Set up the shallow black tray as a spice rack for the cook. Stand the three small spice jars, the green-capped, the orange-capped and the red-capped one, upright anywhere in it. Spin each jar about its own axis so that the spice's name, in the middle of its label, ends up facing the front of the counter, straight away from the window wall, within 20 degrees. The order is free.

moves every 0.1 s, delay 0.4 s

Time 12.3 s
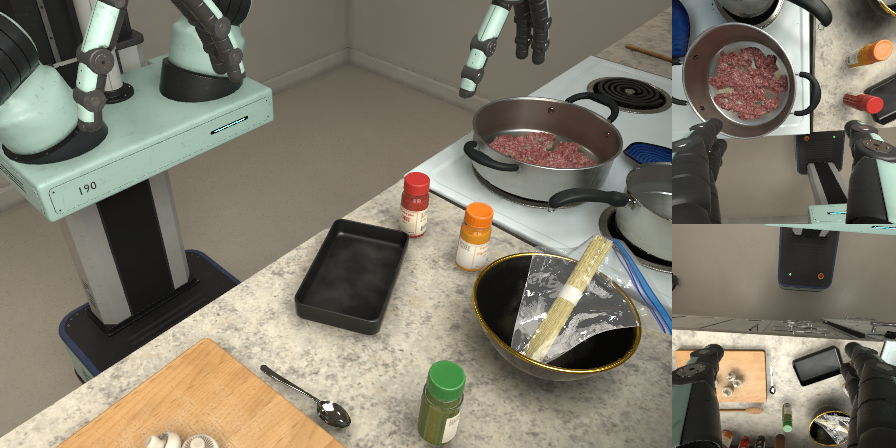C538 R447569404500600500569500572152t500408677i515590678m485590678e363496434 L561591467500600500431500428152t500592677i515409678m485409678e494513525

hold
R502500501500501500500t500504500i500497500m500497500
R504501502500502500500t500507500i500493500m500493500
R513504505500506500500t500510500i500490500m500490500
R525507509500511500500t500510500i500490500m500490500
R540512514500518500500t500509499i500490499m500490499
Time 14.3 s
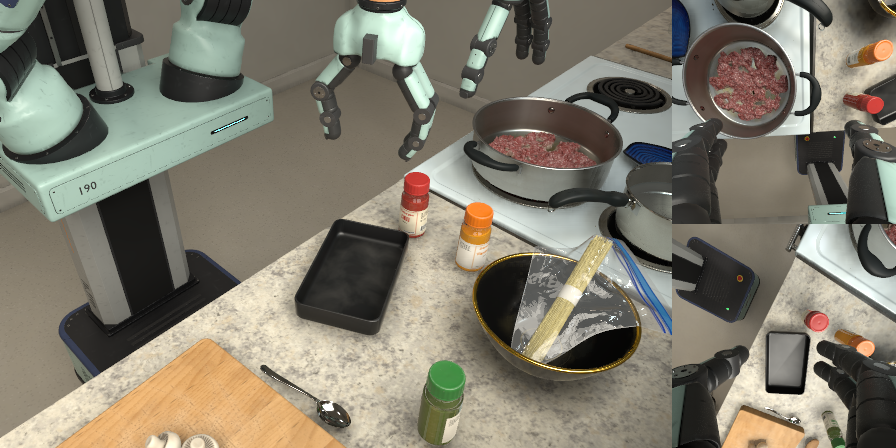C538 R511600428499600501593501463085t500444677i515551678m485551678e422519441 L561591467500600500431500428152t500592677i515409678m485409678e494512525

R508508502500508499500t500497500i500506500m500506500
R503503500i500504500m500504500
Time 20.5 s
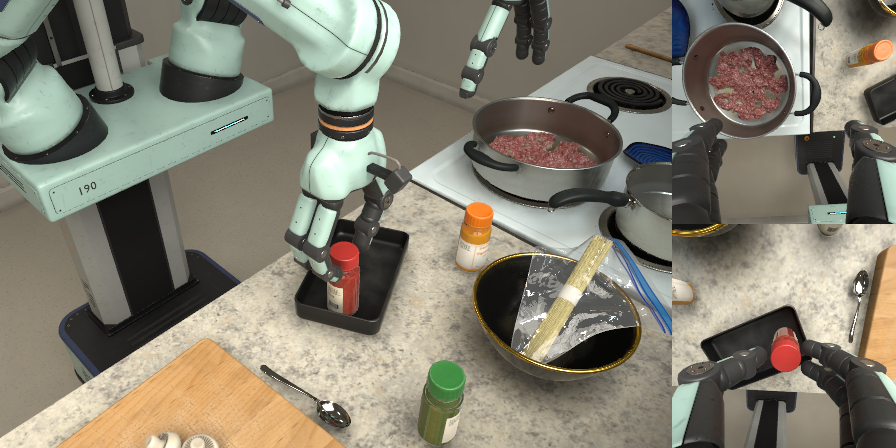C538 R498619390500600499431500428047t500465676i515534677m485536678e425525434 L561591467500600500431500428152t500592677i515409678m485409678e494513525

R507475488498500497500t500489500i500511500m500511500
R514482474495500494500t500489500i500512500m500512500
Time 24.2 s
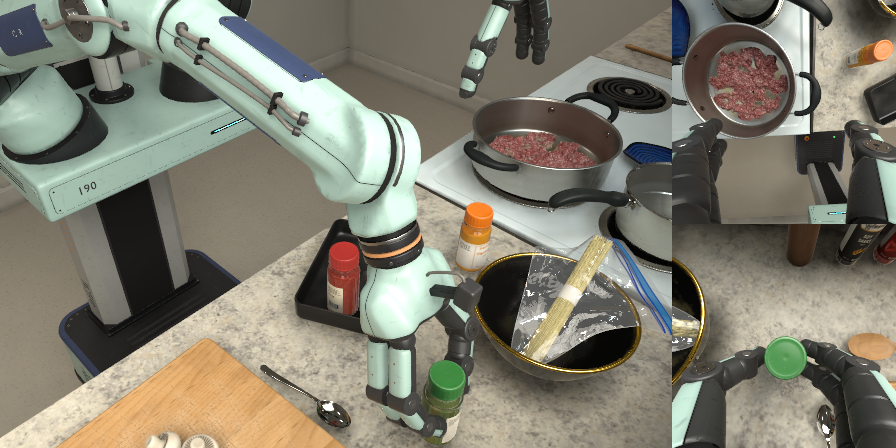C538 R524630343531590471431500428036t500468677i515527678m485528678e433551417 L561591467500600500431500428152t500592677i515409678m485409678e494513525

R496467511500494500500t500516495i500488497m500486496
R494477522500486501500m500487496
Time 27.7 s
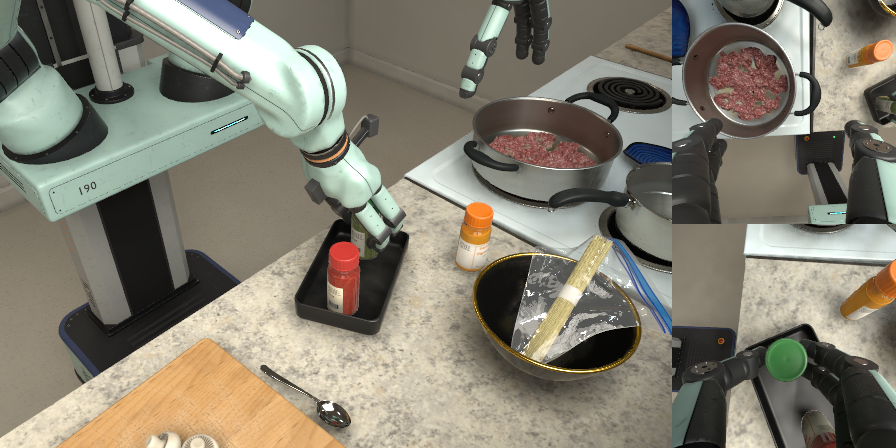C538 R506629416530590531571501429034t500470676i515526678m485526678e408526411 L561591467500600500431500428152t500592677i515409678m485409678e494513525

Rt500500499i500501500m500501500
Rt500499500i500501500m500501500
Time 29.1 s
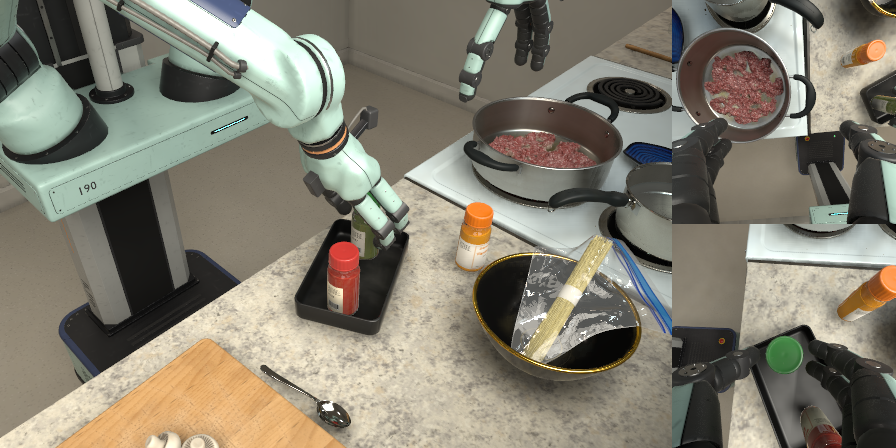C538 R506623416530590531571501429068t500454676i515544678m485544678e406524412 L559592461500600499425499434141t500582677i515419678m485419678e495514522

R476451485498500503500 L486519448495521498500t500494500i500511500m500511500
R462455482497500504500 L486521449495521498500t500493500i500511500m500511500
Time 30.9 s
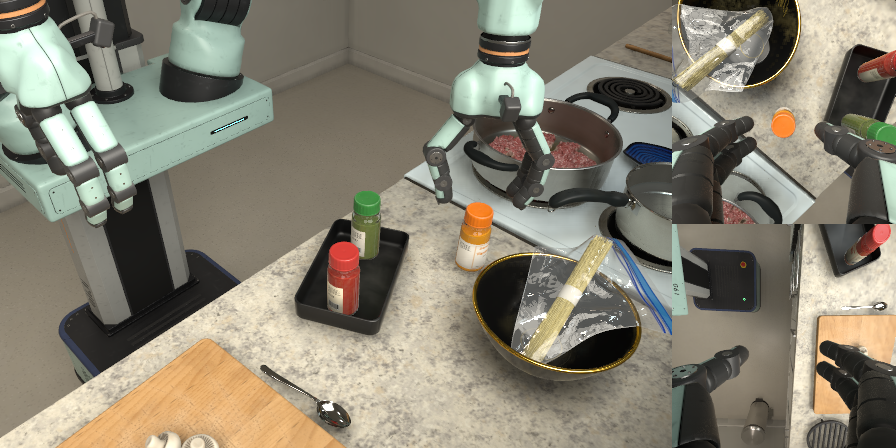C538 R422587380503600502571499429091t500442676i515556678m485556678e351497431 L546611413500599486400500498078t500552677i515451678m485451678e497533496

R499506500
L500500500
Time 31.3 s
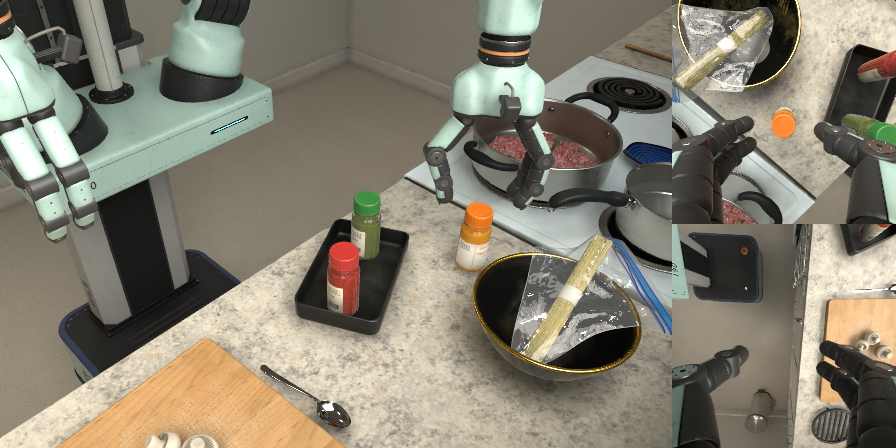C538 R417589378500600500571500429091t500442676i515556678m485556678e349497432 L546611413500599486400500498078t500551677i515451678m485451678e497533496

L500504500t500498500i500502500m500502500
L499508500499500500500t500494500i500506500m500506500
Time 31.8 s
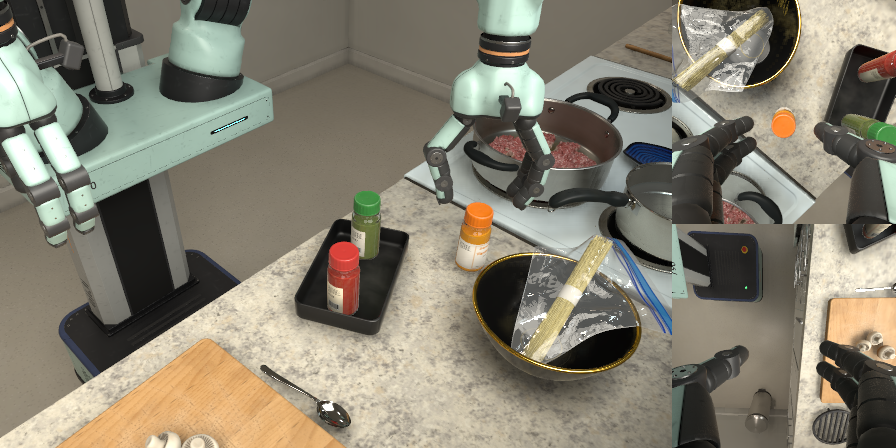C538 R416590378500600500571500429091t500442676i515556678m485556678e350497432 L546612413501599486400500498077t500551677i515451678m485451678e497534496

L499511499t500489500i500512500m500512500
Lt500489500i500512500m500512500
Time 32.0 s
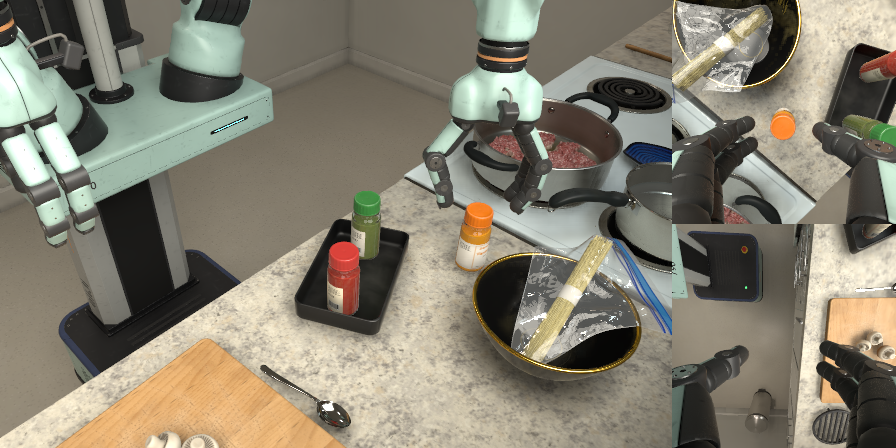C538 R416590378500600500571500429091t500442676i515556678m485556678e350497432 L546614413500599486400500498068t500546677i515456678m485456678e498534497

L500502500t500498500i500501500m500501500
L500500500t500491498i500507498m500507498
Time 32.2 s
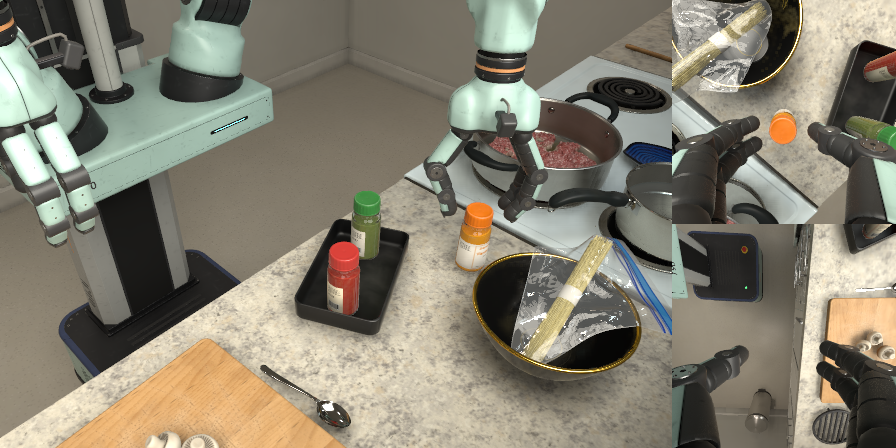C538 R417590378500600500571500429091t500442676i515556678m485556678e350497432 L546618412500599486400500498054t500539677i515463678m485463678e498535496

Lt500498500i500502500m500502500
Lt500495500i500505500m500505500
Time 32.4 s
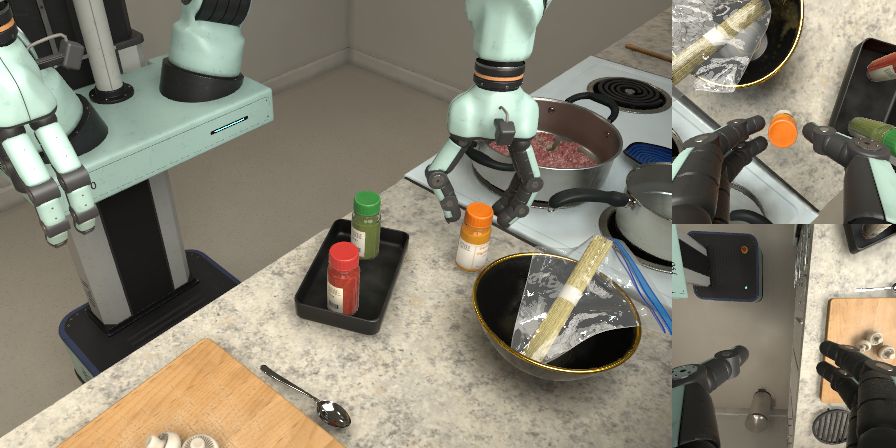C538 R417590378500600500571500429091t500442676i515556678m485556678e350497432 L546619412500599486400500498040t500532677i515470678m485470678e498535496

L500499500t500491497i500507498m500506498
L500493500500501500500t500480492i500515495m500514495
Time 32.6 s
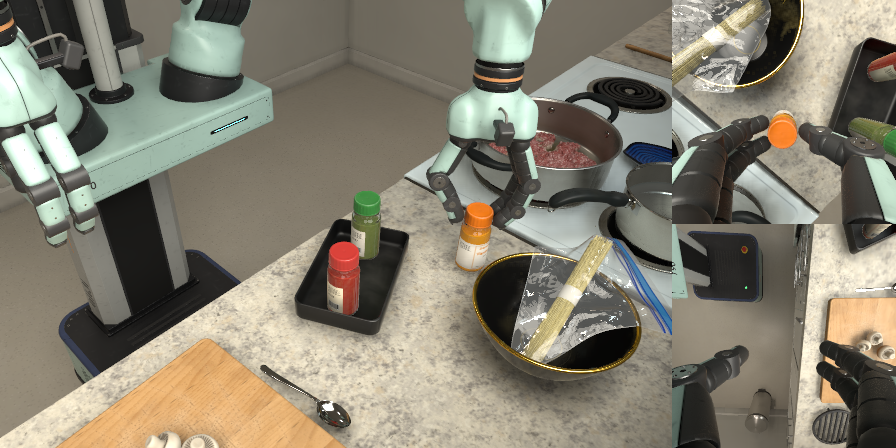C538 R416590378500600500571500429091t500442676i515556678m485556678e350497432 L546619412500599486400500498038t500531677i515471678m485471678e498535496

L500484499t500477491i500518494m500517494
L498472498500503500500t500481492i500515494m500515495
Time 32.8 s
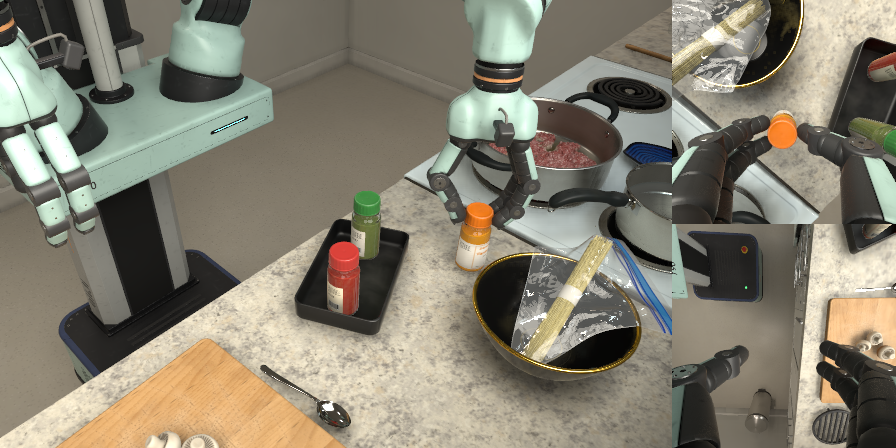C538 R417590378500600500571500429091t500442676i515556678m485556678e350497432 L546619412500599486400500498033t500528677i515473678m485473678e498535496

L496465498500506500500t500480493i500517495m500516495
L493470497500512500500t500481493i500516495
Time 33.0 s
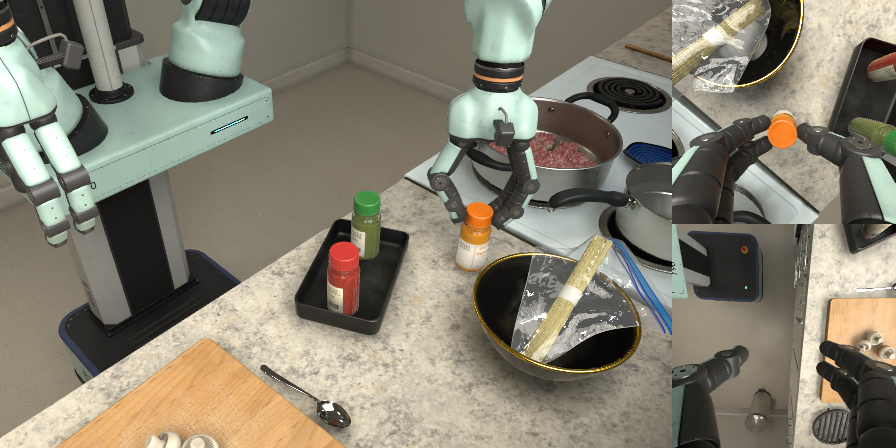C538 R417590378500600500571500429091t500442676i515556678m485556678e350497432 L546619412500599486400500498029t500526676i515474678m485475677e498535496

R500500500 L488482495500518500500t500482493m500515495
L481493492501525500500t500482494
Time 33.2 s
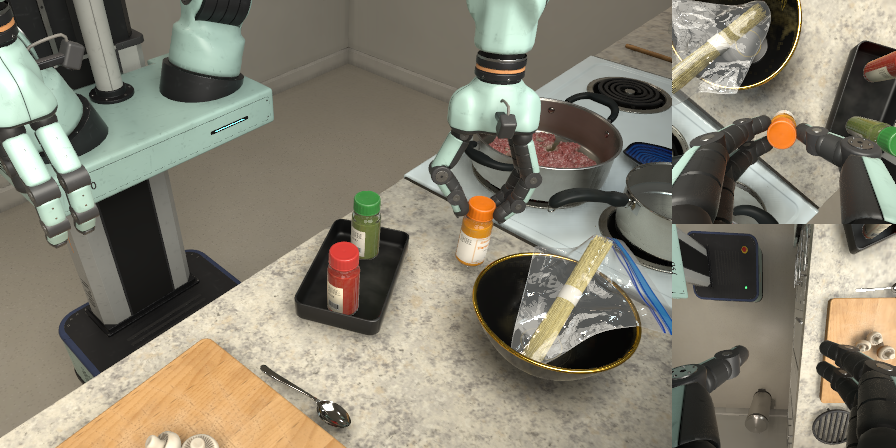C538 R417590378500600500571500429091t500442676i515556678m485556678e350497432 L546615412500599486400500499028t500525675i515474678m485475677e498534496

L477497490501531500500
L475499489500536500500t500483494i500515495m500514496
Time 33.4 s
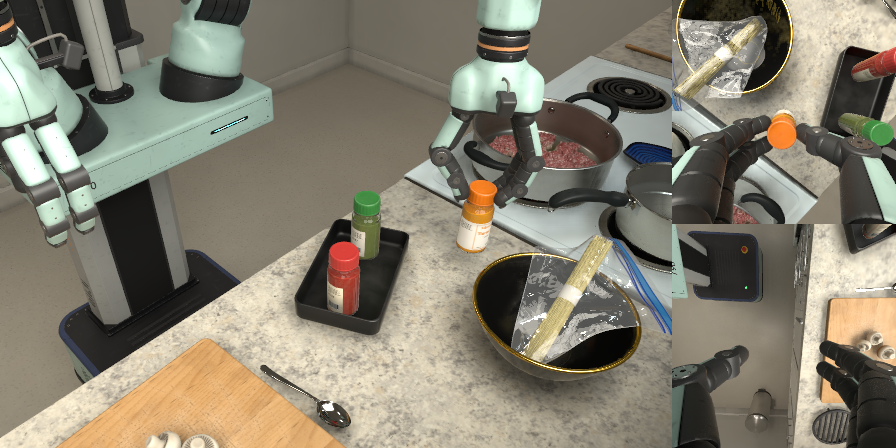C538 R416590378500600500571500429091t500442676i515556678m485556678e350497432 L544606411499599485400500508028t500525675i515475678m485475677e496533496

L476499488500539500500
L475500489500541500500
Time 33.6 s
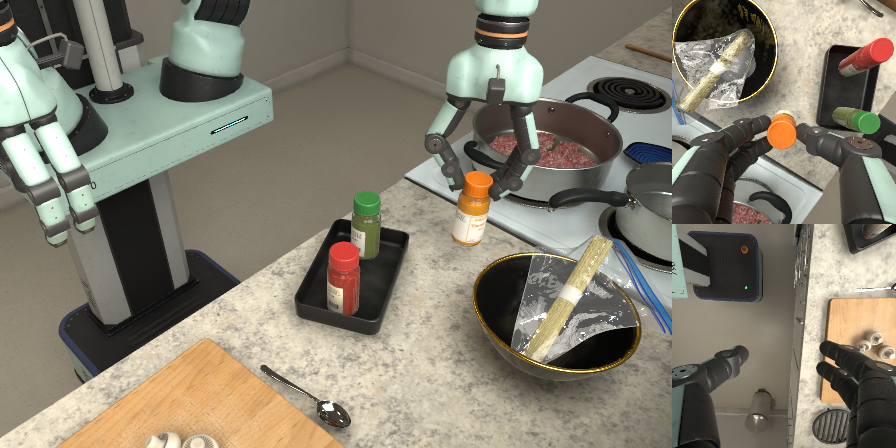C538 R417590378500600500571500429091t500442676i515556678m485556678e350497432 L542605410497599486402500519028t500525675i515475678m485475677e496533496

L475501489500541500500t500484494i500514496
L475501490500540501500m500513496
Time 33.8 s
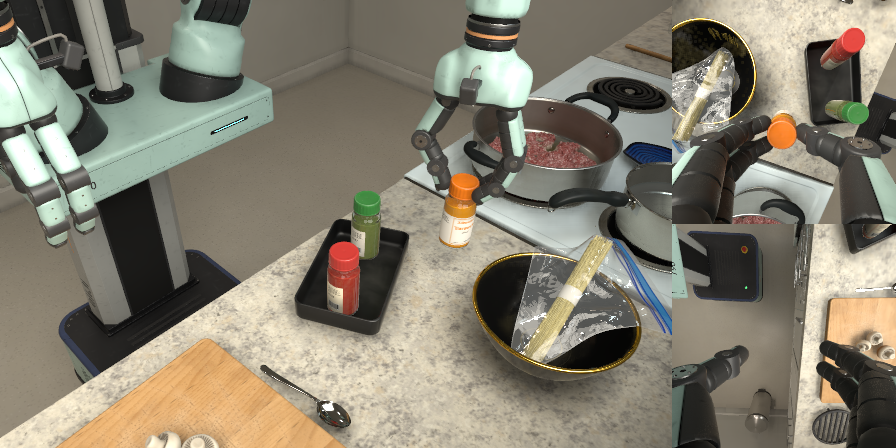C538 R416590378500600500571500429091t500442676i515556678m485556678e350497432 L535604407494599487413500549028t500526676i515475678m485475677e495534493

L477500491500540501500
L480500493500540500500t500484495
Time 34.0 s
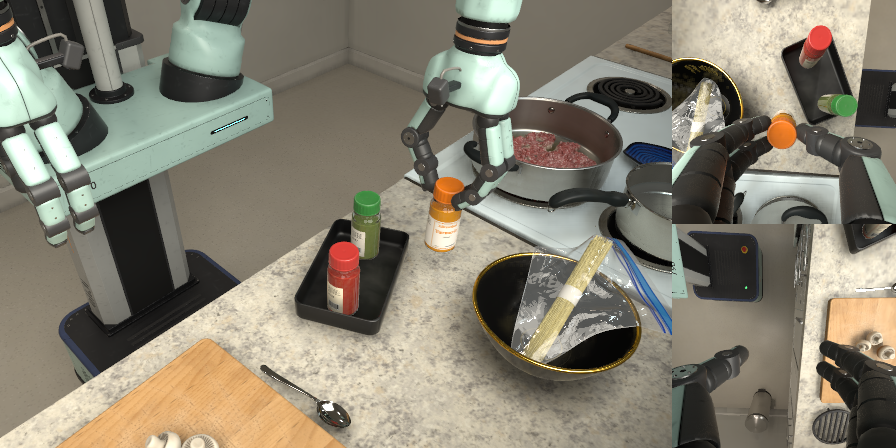C538 R417590378500600500571500429091t500442676i515556678m485556678e350497432 L530604405490599490431501572028t500526676i515475678m485475678e494537490

L481500494500539500500
L482499496500539500500
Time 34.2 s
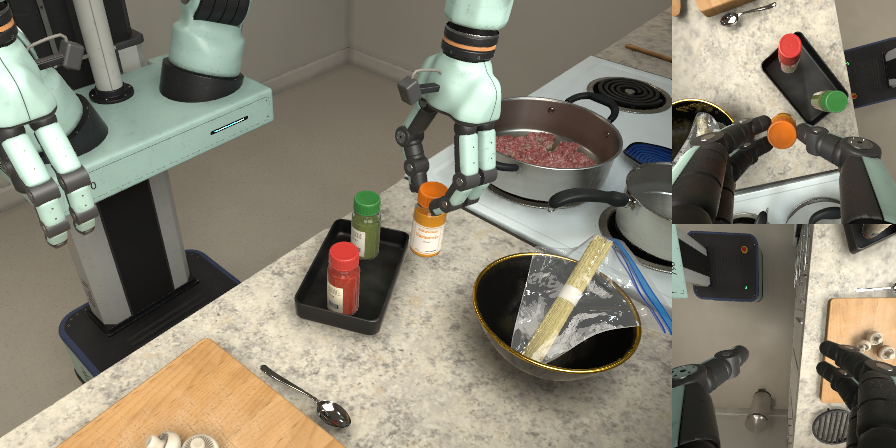C538 R417590378500600500571500429091t500442676i515556678m485556678e350497432 L526605403488599492448500586029t500526676i515475678m485475678e493538489

L483500497500539500500
L484501498500540500500t500486495i500512496m500511497
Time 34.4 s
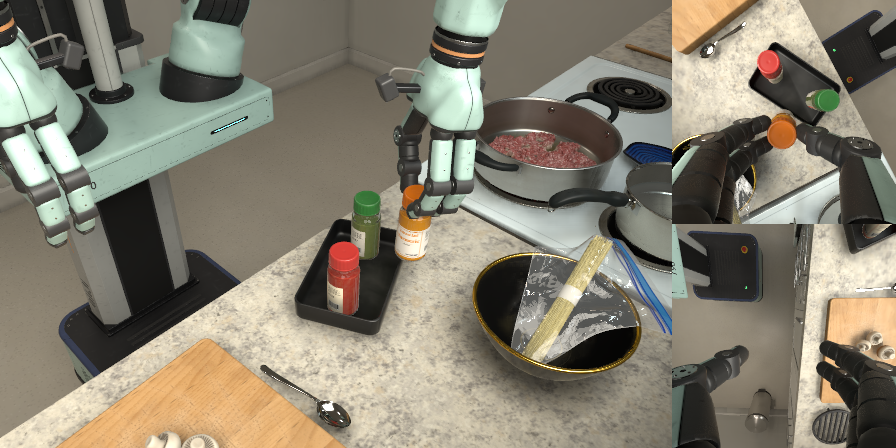C538 R417590378500600500571500429091t500442676i515556678m485556678e350497432 L521605402486599496475500597029t500526676i515475678m485475678e492541485

L484500500501540500500
L485500501501541500500
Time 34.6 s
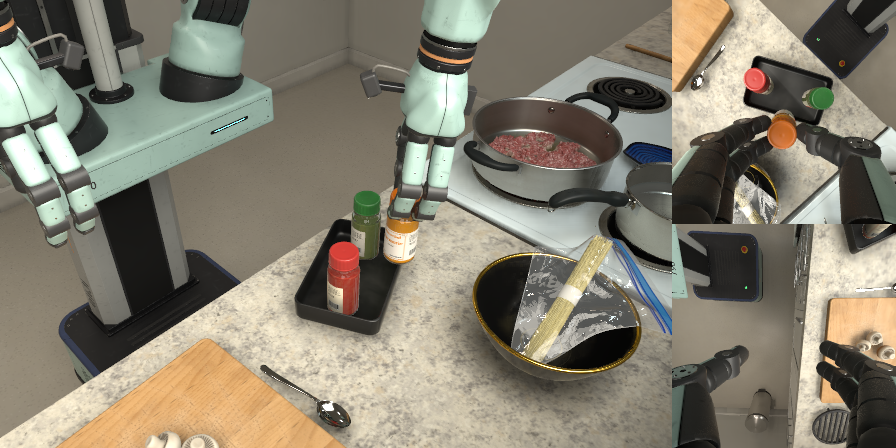C538 R417590378500600500571500429091t500442676i515556678m485556678e350497432 L517605401485599500503501600029t500526676i515475678m485475678e490543481

L486499502500541500500i500511497
L487499503500541500500t500487496
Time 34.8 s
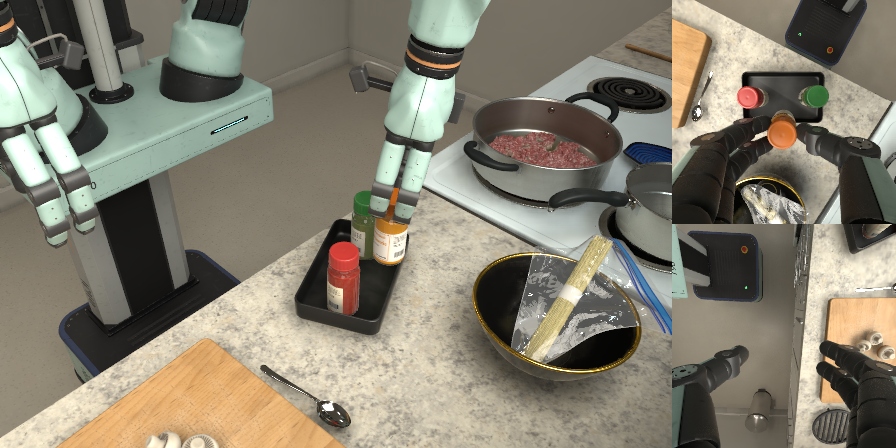C538 R417590378500600500571500429091t500442676i515556678m485556678e350497432 L513605400486599505538501592029t500526676i515475678m485475678e486546477

L488498504500540500500e497488506
L489500504500536500500m500510497e500488507
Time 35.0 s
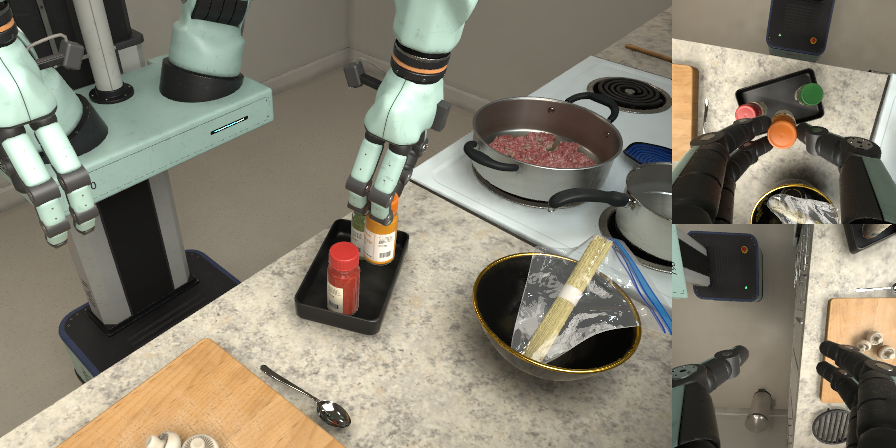C538 R417590378500600500571500429091t500442676i515556678m485556678e350497432 L510605400488599509563500577029t500526676i515475678m485475678e484546475

L492501504500531500500e500488508
L494503504500525500500e499491506
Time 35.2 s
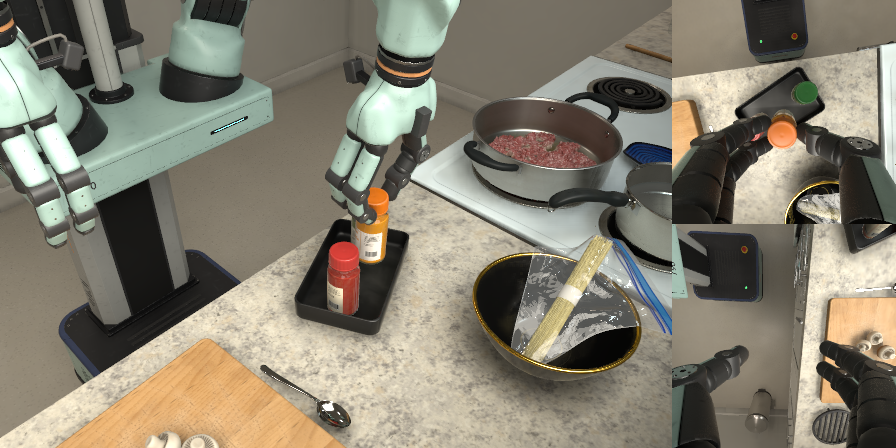C538 R417590378500600500571500429091t500442676i515556678m485556678e350497432 L507605401492599512583501555029t500526676i515475678m485475678e482544476

L495505502500518500500
L497506501500511500500
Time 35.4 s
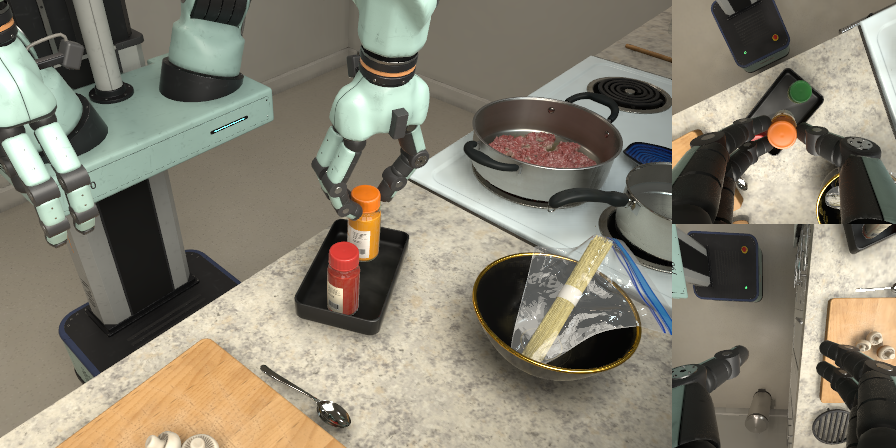C538 R416590378500600500571500429091t500442676i515556678m485556678e350497431 L505605402495599513595501531029t500526676i515475678m485475678e482541477

L498505501500506500500
L499503501
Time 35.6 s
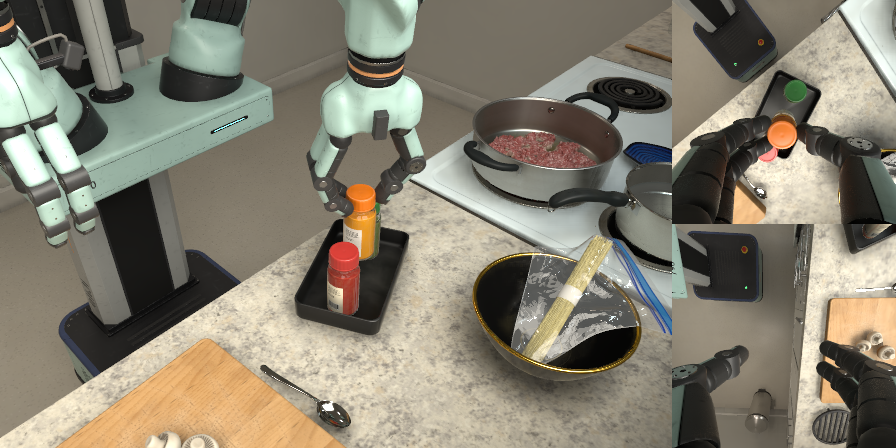C538 R417590378500600500571500429091t500442676i515556678m485556678e350497431 L504606402498599514599500512029t500526676i515475678m485475678e482539478

hold
L500500500
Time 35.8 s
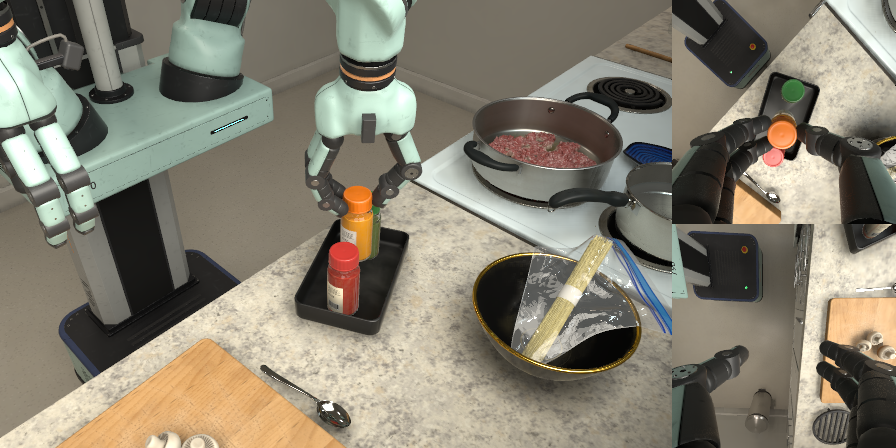C538 R416590378500600500571500429091t500442676i515556678m485556678e350497432 L503607403499599514600500503029t500526676i515475678m485475678e482539479

Lt500488496i500510497
hold
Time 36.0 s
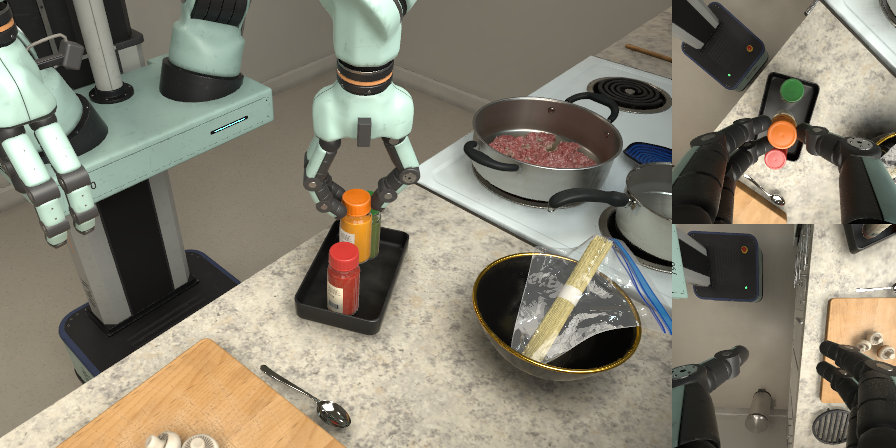C538 R417590378500600500571500429091t500442676i515556678m485556678e350497432 L503608403500599514600500500029t500526676i515475678m485475678e482538479

L500500500
L501504500
L502508500
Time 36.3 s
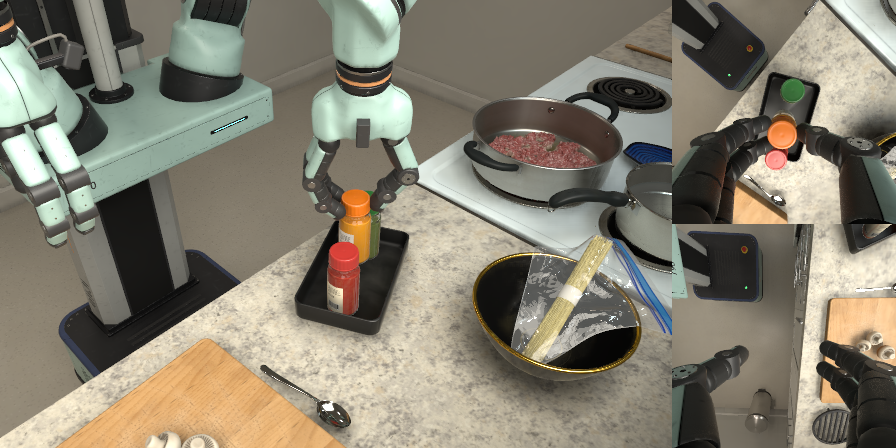C538 R417590378500600500571500429091t500442676i515556678m485556678e350497432 L503608403500599514600500501029t500526676i515475678m485475678e482538479

L502513500
L502516500
L501516500
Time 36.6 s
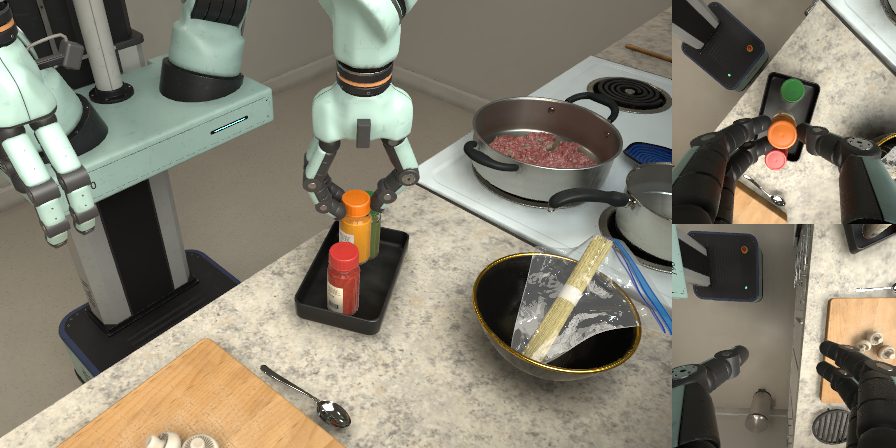C538 R417590378500600500571500429091t500442676i515556678m485556678e350497432 L503608403500599514600500501029t500526676i515474678m485475678e482539479

L501513500
L500509500
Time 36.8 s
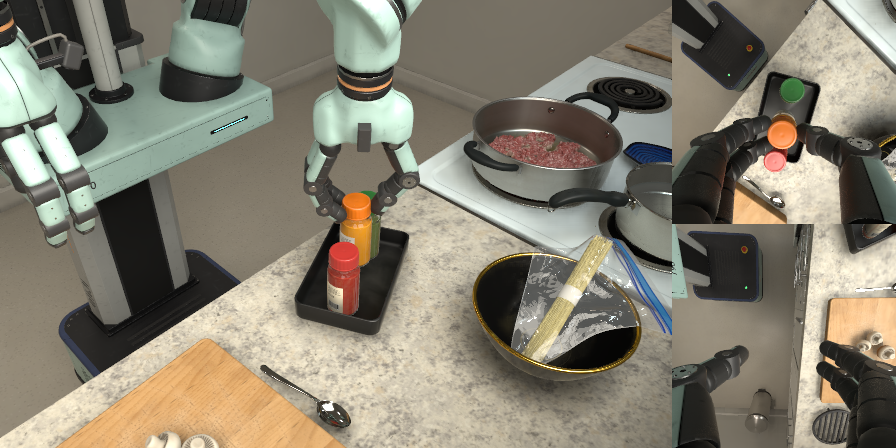C538 R417590378500600500571500429091t500442676i515556678m485556678e350497432 L503610403500599514600500501029t500526676i515475678m485475678e483539479

L500506501
hold
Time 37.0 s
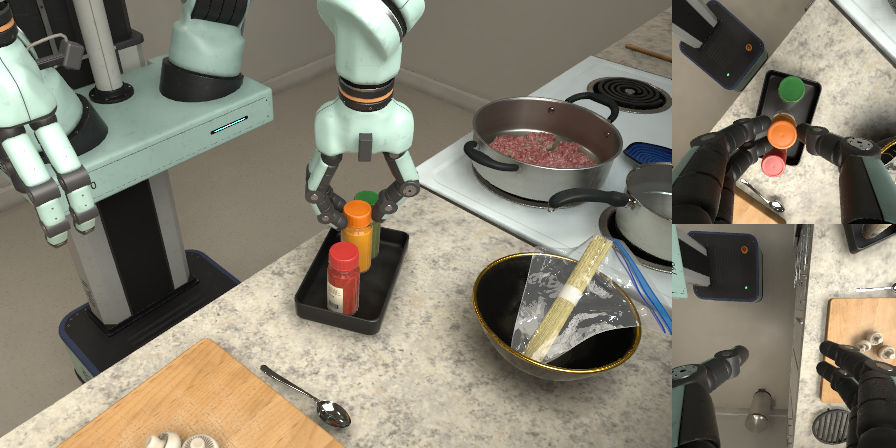C538 R417590378500600500571500429091t500442676i515556678m485556678e350497432 L504613403500599515600500501029t500526676i515474678m485475678e484540479

L500500500
hold
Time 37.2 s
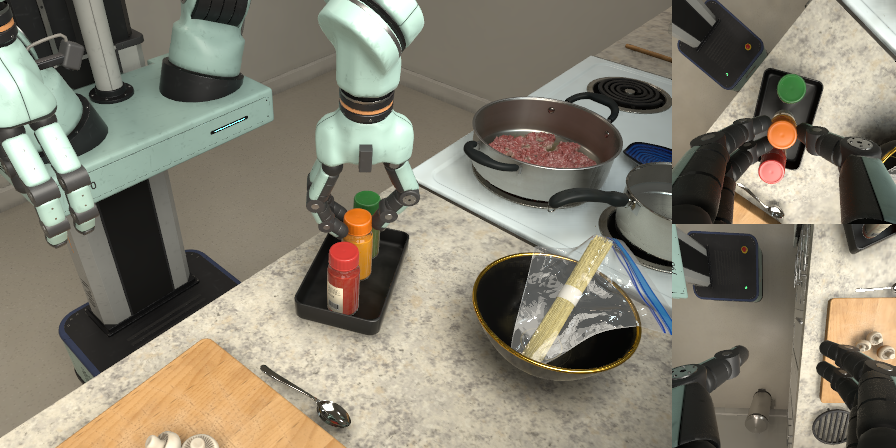C538 R417590378500600500571500429091t500442676i515556678m485556678e350497432 L504616403500599515600500501029t500526676i515474678m485475678e484541479

hold
L500500500t500494498i500505498m500505498
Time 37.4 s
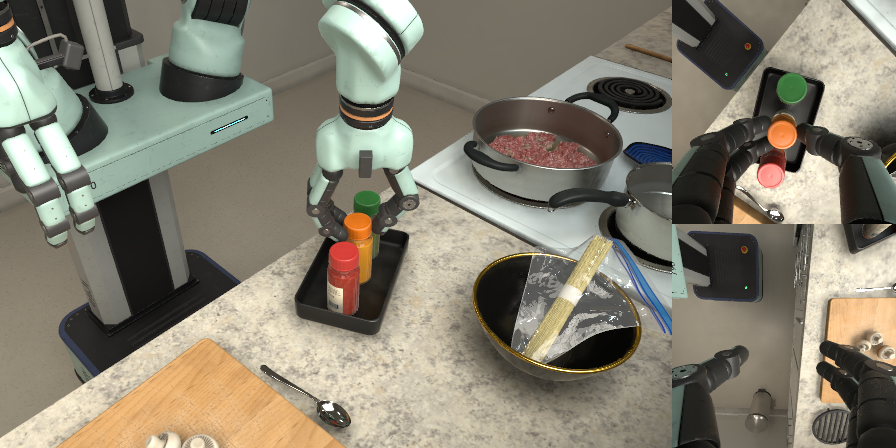C538 R417590378500600500571500429091t500442676i515556678m485556678e350497432 L504618403500599515600500501029t500526676i515474678m485475678e485541479

L500501500t500501500i500501500m500501500
Li500499500m500499500
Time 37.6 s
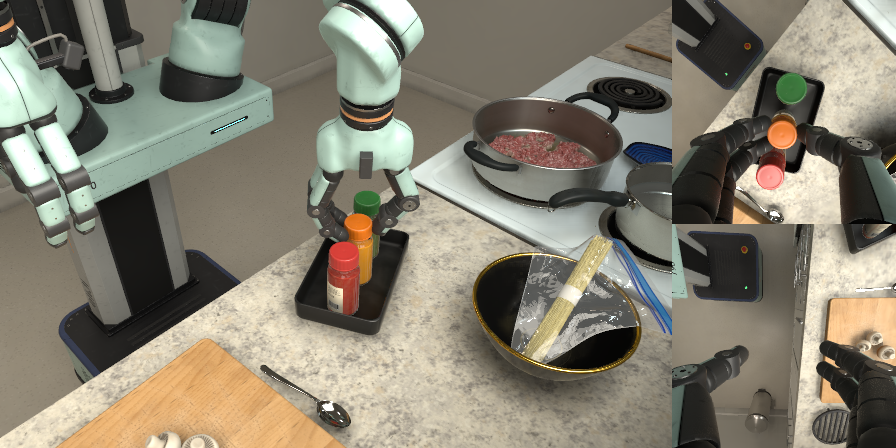C538 R417590378500600500571500429091t500442676i515556678m485556678e350497432 L504618403500599514600500501029t500526676i515474678m485475678e485541479

hold
Lt500500499i500499500m500499500
Lt500501500i500499500m500499500
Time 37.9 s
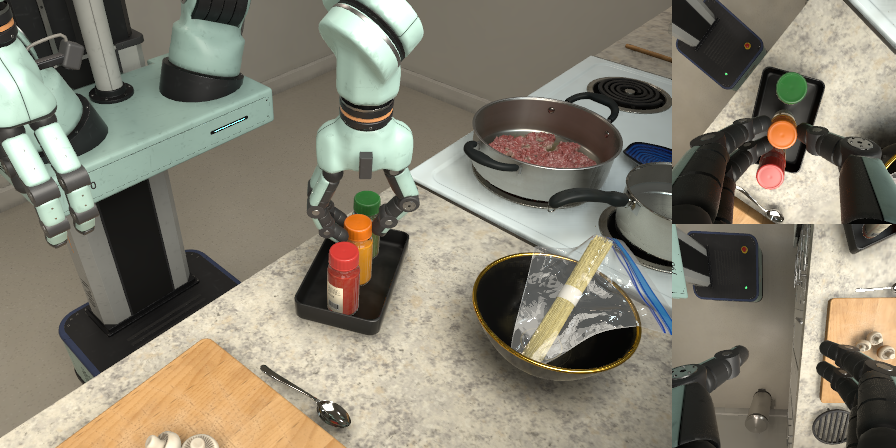C538 R417590378500600500571500429091t500442676i515556678m485556678e350497432 L504618403500599514600500501030t500527676i515474678m485475678e485541479

Lt500505500i500495500m500495500
Lt500502500i500497500m500497500
L500492500t500504500i500496500m500495500
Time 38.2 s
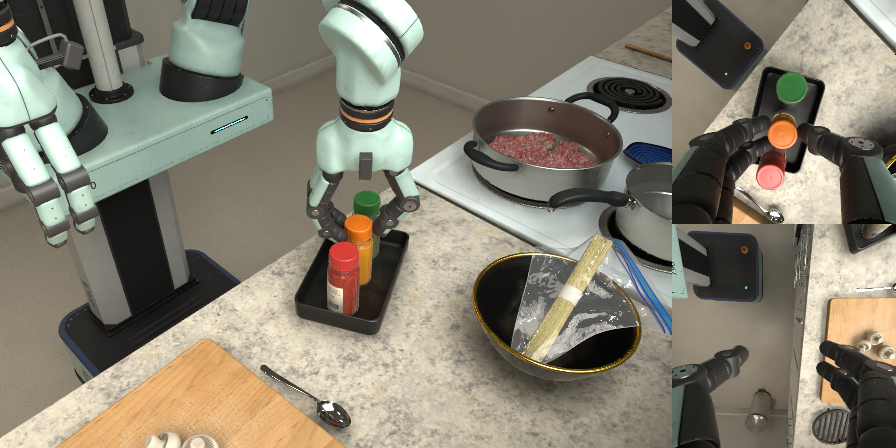C538 R417590378500600500571500429091t500442676i515556678m485556678e350497432 L504618403500599514600500501033t500528676i515473678m485473678e485541479

L500481499t500506500i500494500m500494500
L500467499t500509500i500491500m500491500
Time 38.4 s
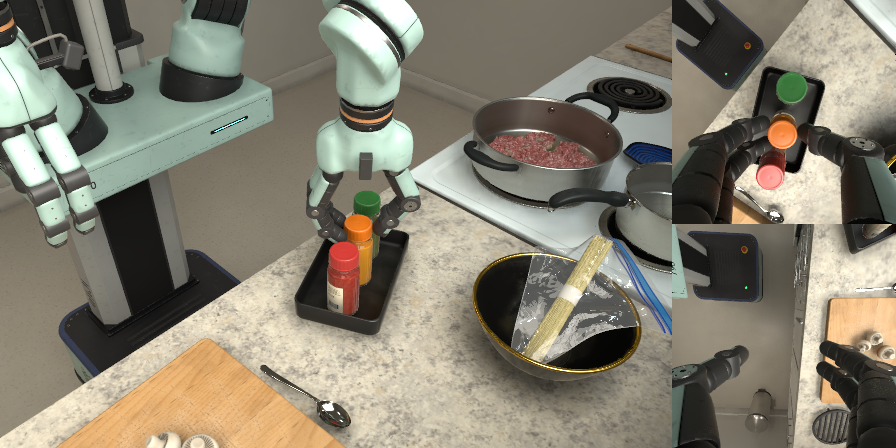C538 R417590378500600500571500429091t500442676i515556678m485556678e350497432 L504618403500599514600500501035t500530676i515472678m485472678e485541479

L499457501t500511500i500489500m500489500
L489455510t500511500i500489500m500489500
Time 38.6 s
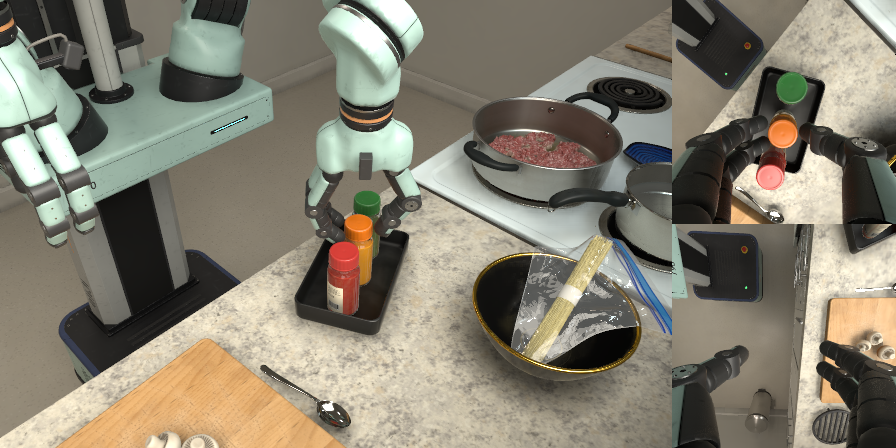C538 R417590378500600500571500429091t500442676i515556678m485556678e350497432 L504617403499599514600500501040t500532676i515469678m485470678e485541479

L476459522t500511500i500489500m500488500
L469470530t500511500i500488500m500488500
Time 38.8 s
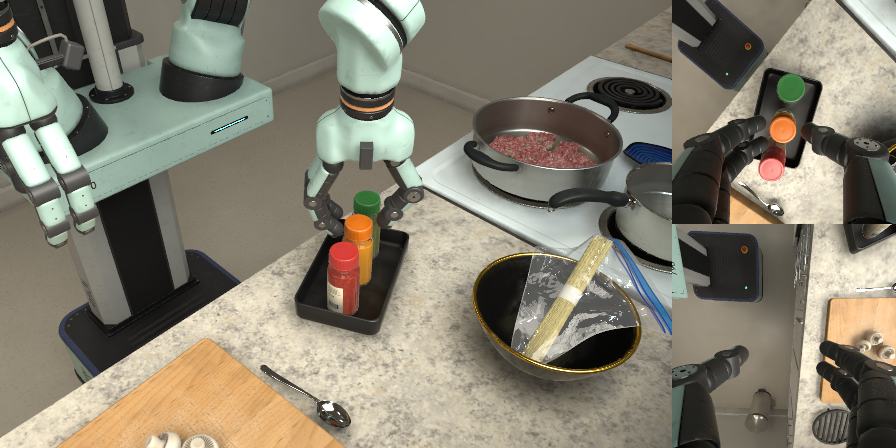C538 R417590378500600500571500429091t500442676i515556678m485556678e350497432 L504613402499599514600500501046t500535676i515466678m485467678e484540479

L468483532t500511500i500489500m500488500
L470494531m500492500e503472534
